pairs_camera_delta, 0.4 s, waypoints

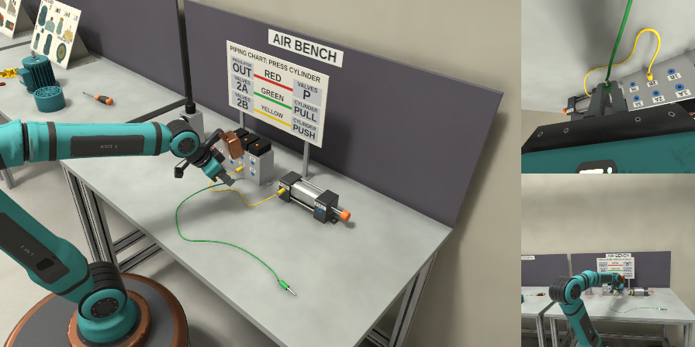R -100 20 1327, 52 51 69, -45 -52 72, 13. Camera 893, 1 -81 -59

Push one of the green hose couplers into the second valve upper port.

position x=-31 y=-54 z=+68 rotation rx=+0.8 ry=-16.0 rz=-11.1 grip=-13
